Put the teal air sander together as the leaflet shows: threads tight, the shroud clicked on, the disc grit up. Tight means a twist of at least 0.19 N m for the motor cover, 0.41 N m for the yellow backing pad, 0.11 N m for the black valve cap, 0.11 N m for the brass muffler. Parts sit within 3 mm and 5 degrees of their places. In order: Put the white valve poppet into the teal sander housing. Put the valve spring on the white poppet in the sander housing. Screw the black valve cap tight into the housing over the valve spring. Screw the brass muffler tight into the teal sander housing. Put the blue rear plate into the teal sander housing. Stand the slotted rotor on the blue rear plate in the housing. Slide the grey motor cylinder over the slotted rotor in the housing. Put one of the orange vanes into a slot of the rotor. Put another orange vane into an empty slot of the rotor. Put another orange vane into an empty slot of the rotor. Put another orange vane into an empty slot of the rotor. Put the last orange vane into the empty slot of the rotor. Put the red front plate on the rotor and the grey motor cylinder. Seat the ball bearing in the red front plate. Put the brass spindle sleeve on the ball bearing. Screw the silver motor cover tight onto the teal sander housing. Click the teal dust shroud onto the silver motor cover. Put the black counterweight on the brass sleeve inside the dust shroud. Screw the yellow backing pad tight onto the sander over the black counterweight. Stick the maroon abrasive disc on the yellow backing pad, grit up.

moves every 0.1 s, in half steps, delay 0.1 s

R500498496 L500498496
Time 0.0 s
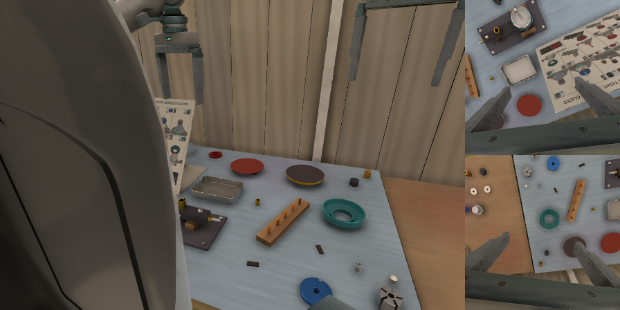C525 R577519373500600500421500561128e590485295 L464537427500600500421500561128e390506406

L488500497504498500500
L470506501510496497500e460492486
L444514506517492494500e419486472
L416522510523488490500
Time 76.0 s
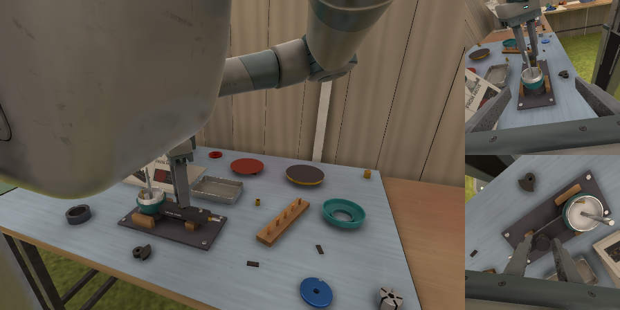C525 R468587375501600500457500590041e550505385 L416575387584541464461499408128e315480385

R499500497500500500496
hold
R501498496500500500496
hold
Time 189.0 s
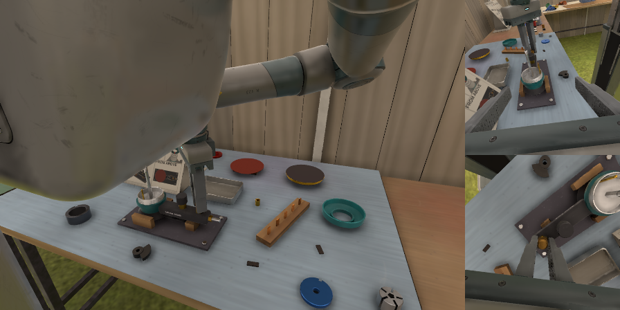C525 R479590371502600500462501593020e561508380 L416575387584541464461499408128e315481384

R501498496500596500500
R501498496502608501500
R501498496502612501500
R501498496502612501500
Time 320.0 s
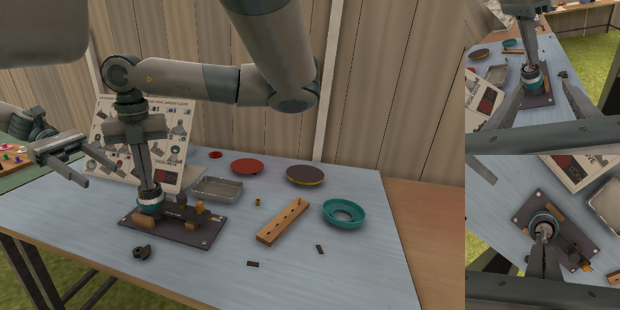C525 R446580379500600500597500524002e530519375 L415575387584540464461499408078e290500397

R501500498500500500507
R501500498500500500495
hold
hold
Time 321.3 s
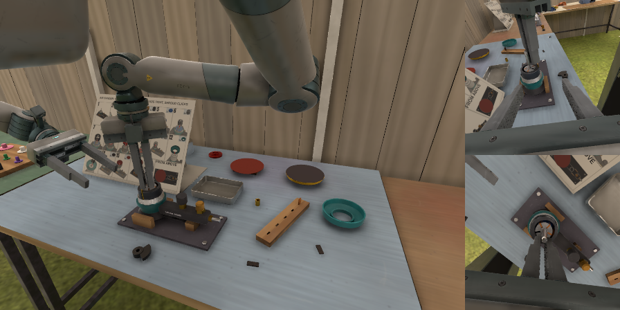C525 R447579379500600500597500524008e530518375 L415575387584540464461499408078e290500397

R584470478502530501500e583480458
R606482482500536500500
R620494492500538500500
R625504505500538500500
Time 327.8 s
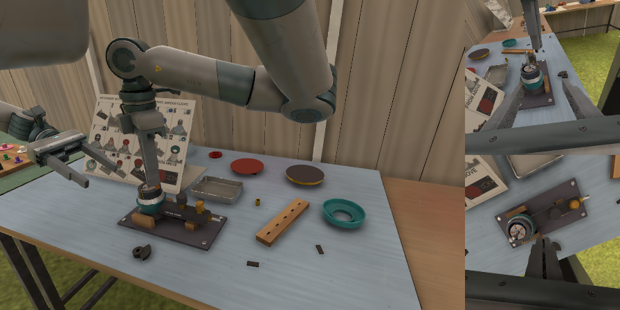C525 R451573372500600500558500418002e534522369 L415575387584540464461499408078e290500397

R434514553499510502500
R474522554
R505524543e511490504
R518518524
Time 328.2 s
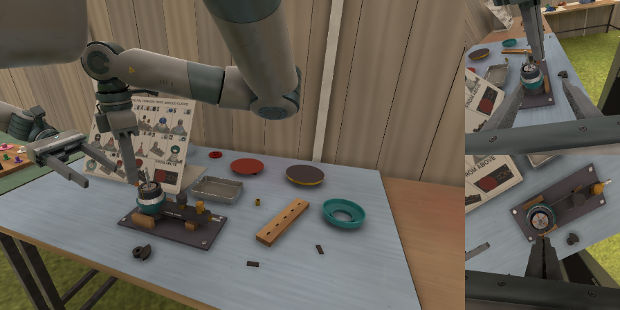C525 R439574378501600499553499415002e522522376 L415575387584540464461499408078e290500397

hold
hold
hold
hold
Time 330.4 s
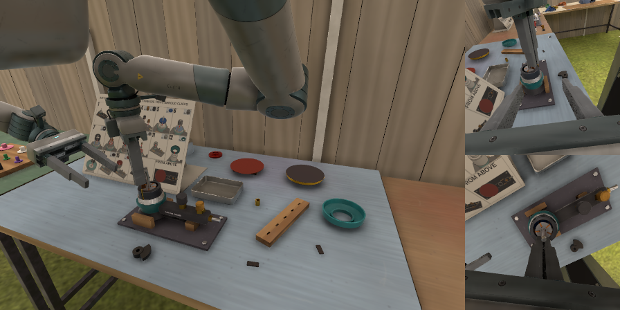C525 R441578381500600500553500415002e525521375 L415575387584540464461499408078e290500397

R501504496
R501504496
R501504498
R501504498
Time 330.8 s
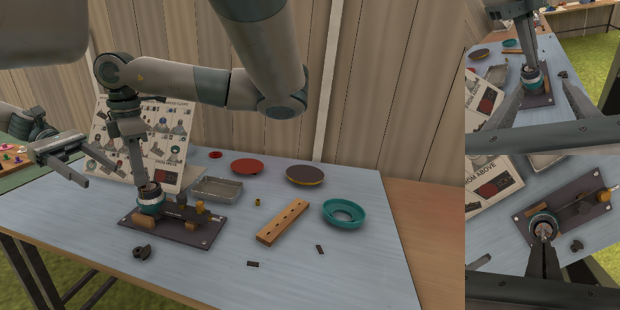C525 R441579381500600500553500415002e525522375 L415575387584540464461499408078e290500397

R501504498
R501504498
R501504498
R501504498
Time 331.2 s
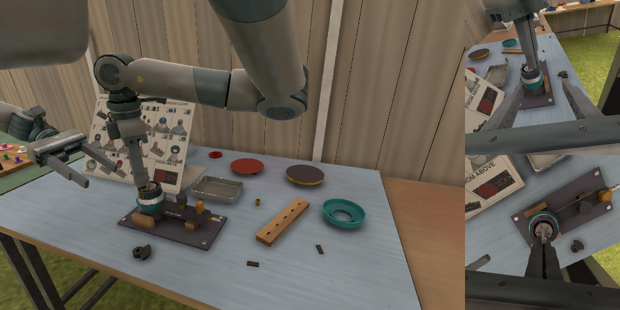C525 R441580381500600500553500415002e525522374 L415575387584540464461499408078e290500397

hold
hold
hold
R501500498503500499514
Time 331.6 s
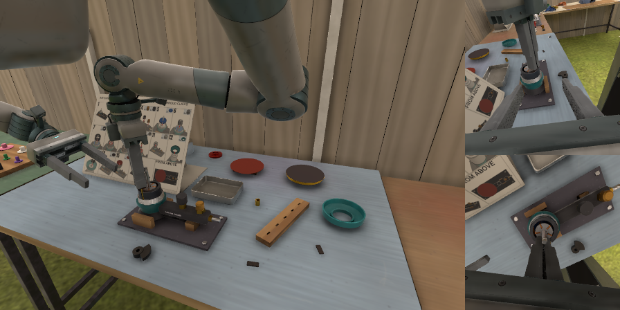C525 R441580381500600500553500415002e525522374 L415575387584540464461499408078e290500397

R501500498501500498507
hold
R501500498500500500500
hold
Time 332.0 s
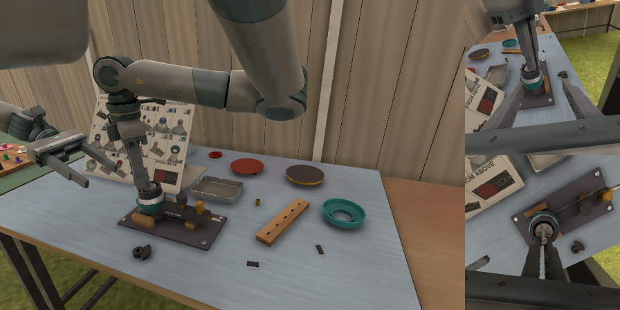C525 R441580381501600500553500415008e525522374 L415575387584540464461499408078e290500397

R501498496
R501494496
R498478493
R497456490
R503430475500494500500
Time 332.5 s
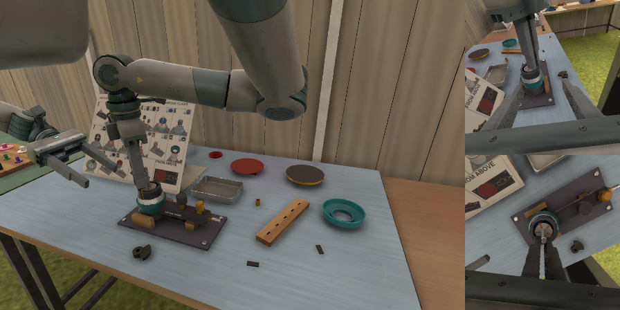C525 R441579381500600500553500415008e525522374 L415575387584540464461499408078e290500397

R516410465502484501500e510448540
R541410467500474500500e537418549
R566422481501464498504
R590440501499458497500
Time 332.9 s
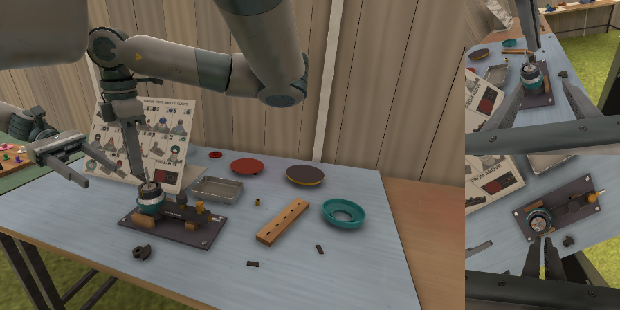C525 R444567377500600501559501420008e526517379 L415575387584540464461499408078e290500397

R604454520498452499514e607404495
R612460532498448499500
R616464538500446500511
R617466540500446500500
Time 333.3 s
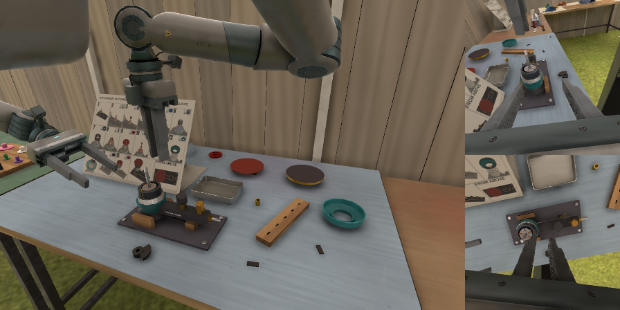C525 R459559380500600501578500437035e541502380 L415575387584540464461499408078e290500397

R616468544500448500512
R612472555500448500500
R604476569500450500511e578420456
R596480583500450500500
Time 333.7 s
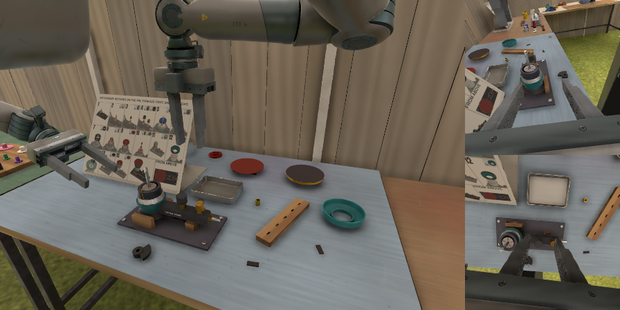C525 R476555388500600501592500461058e558489373 L415575387584540464461499408078e290500397

R591482590501450498500
R588482593501450498500
R585482594500450500500
R587482595502450501500e524450484
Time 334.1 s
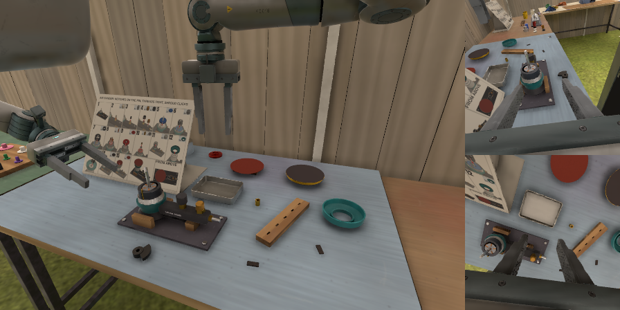C525 R490553401501600500599500486058e566479368 L415575387584540464461499408078e290500397

R585482594502450501505
R587482595503452499500
R582482591503452499497
R572484578503458499500
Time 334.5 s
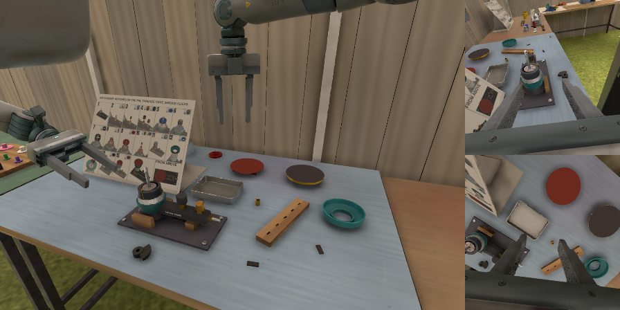C525 R503550416500600500599500512063e570472366 L415575387584541464461499408078e290500397

R555486561500468500500
R535492536500480500500
R519494518
hold
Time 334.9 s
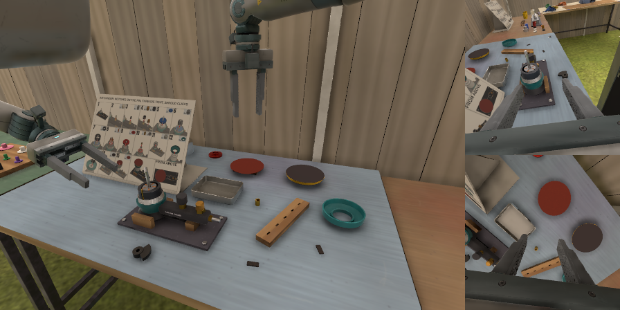C525 R511548426500600500596500528060e570468366 L415575387584540464461499408078e290500397

hold
hold
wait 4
R501504496e499502502 Le499502504
R501510496e499510502 Le498504506
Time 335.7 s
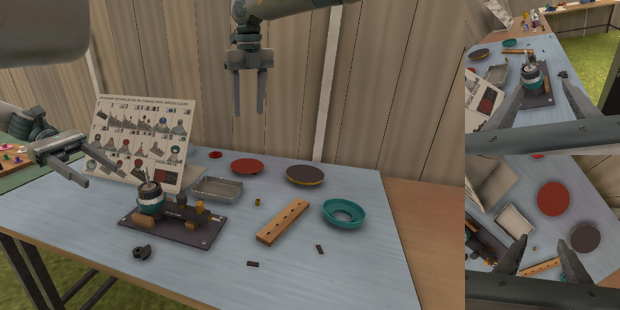C525 R512548426500600500596500529060e570468366 L415575387584541464461499408078e290500397

R501518496e499518502 Le495508507
R501526498e499528502 L501496498e493510508
R501534498e499536502 Le493512508
R501540498e499544502 Le490514509
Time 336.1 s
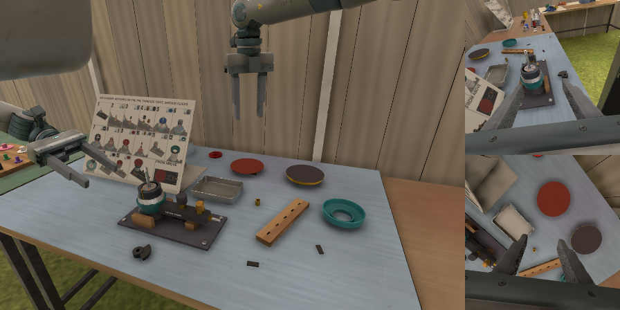C525 R512551426500600500596500529060e570470366 L415575387584541464461499408078e290500397

R501546496e500550500 Le490516509
R501552496e500554500 Le489518511
R501554496e500558500 Le487520510
R501558498e499560502 Le488520508
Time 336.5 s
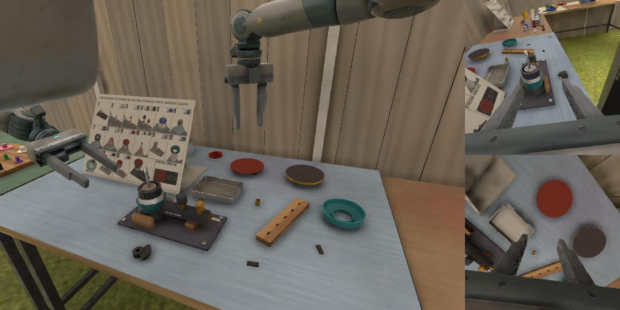C525 R512559426500600500596500529060e570477366 L415575387584541464461499408078e288502398

R501558498e499560502 Le488520508
R501558498e499560502 Le489520506
R499558497e499560502 Le491522507
R500556496e500560500 Le489522506
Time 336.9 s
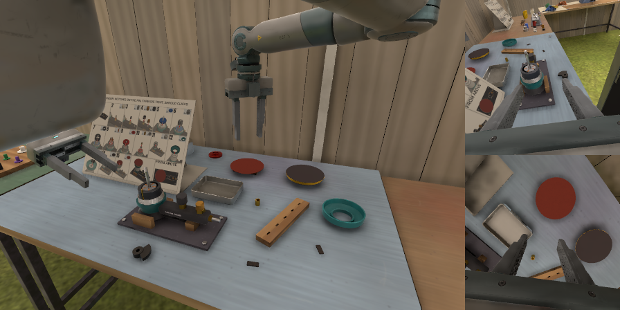C525 R512568426500600500596500529060e570486366 L415575387584541464461499408078e286505400

R500552496e500556500 Le491522505
R501546496e500550500 L501500496e492520503
R501540498e500544500 Le493518502
R501534498e499538502 Le495516502
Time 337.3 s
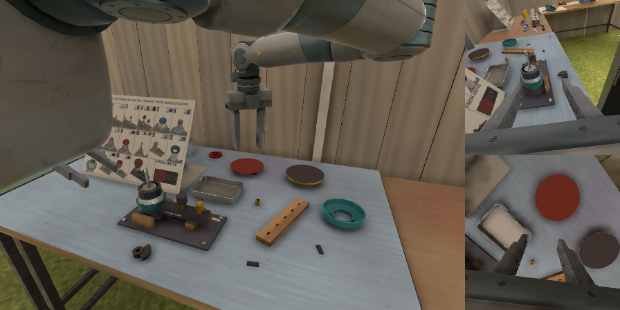C525 R512576426500600500596500529060e570495366 L415575387584541464461499408078e284508400

R501528498e499530502 Le497514503
R501520498
hold
hold
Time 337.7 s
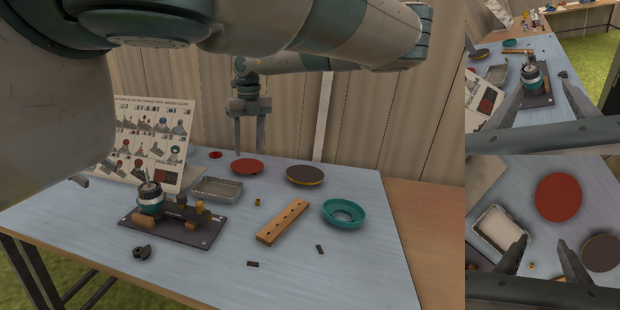C525 R512580426500600500596500529060e570499366 L415575387584541464461499408078e284510401

hold
hold
hold
R502502516502496501504
R502506538502492501503
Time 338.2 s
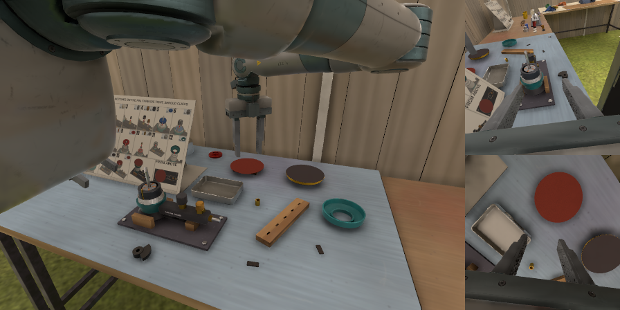C525 R512581426500600500596500529060e570500366 L415575387584541464461499408078e284510401

R502512565500488500500
R501516589500486500500
R504520605500484500500
R503520611503482499503
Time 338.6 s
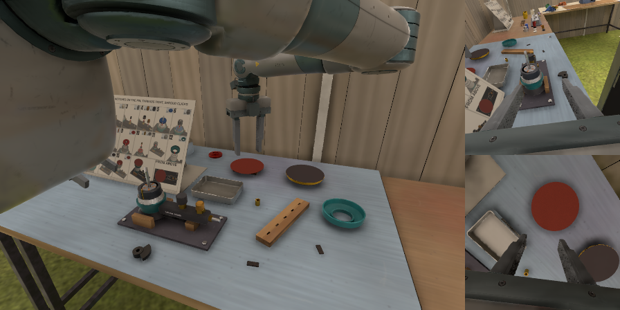C525 R512582434500600500594500534063e567501371 L415575387584541464461499408078e284510401

R505520612503482499500
R503518611503482499500
R496518608503482499500
R484516601503482499504
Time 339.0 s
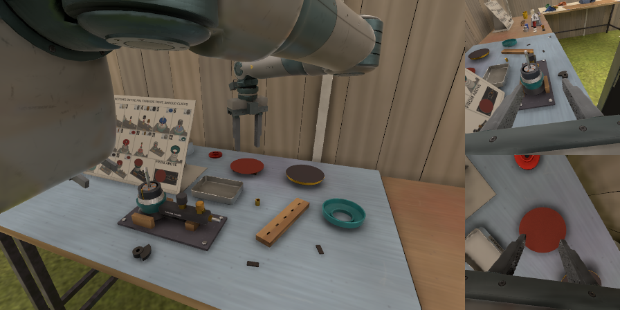C525 R512586451500600500591500542066e557503380 L415575387584541464461499408078e284510401

R460516590503484499500
R437514576503484499500
R418512564503486499500
R406512557503486499504
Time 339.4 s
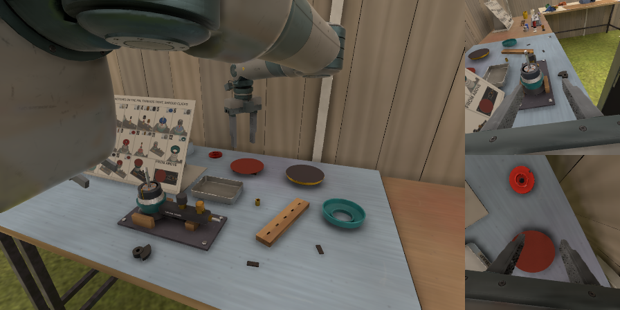C525 R508588466500600500586500550070e544505390 L415575387584541464461499408078e283510401

R399512553502488501500
R398514550502488501500
R406524547502490501500
R417534540503490499500
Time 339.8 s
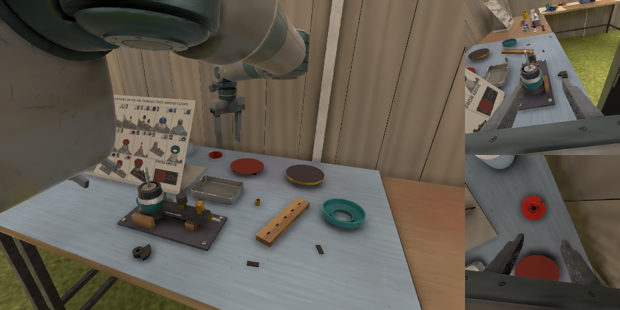C525 R493591475500600500583500556074e528506399 L415575387584541464461499408078e284510401

R439544529
R461546517501496498505
R480534507
R492518503502500501497
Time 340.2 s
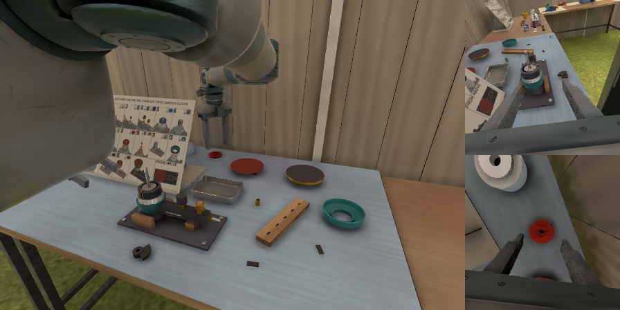C525 R482597481500600500580500560079e514510403 L415575387584540464461499408078e284510401

hold
hold
hold
hold
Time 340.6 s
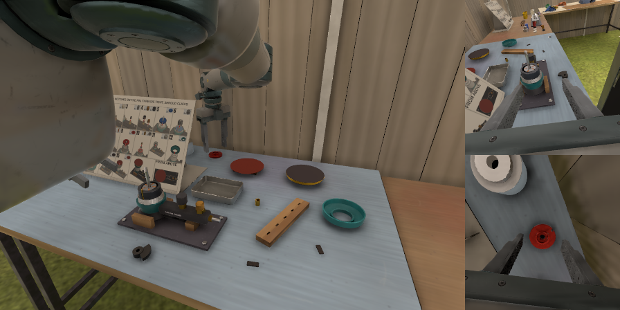C525 R481599482500600501580500560076e511511404 L415575387584540464461499408078e284510401

hold
R501500496500500500503
R501504496
R501510496500500500495
R499512497
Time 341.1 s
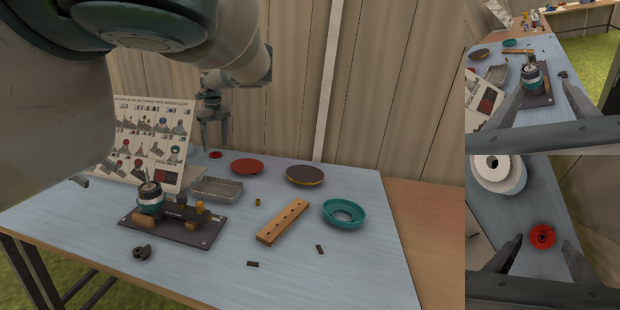C525 R481600482500600501580500560079e511512404 L415575387584540464461499408078e284510401

R499514497
R501514498500500500496
R501514498
R501512498
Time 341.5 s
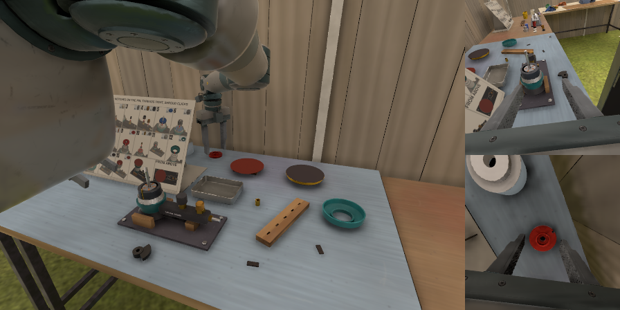C525 R481602482500600500580500560069e510513404 L415575387584540464461499408078e284510401

R501512498
R501514498
R499514497
R499512497500500500503
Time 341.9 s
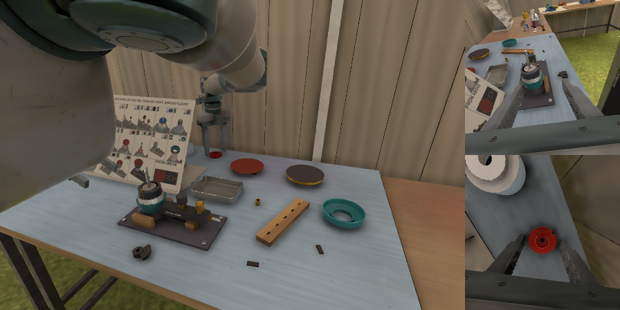C525 R481604482500600500580500560069e508514404 L415575387584540464461499408078e284510401

hold
R501502498500500500496
hold
R501498496
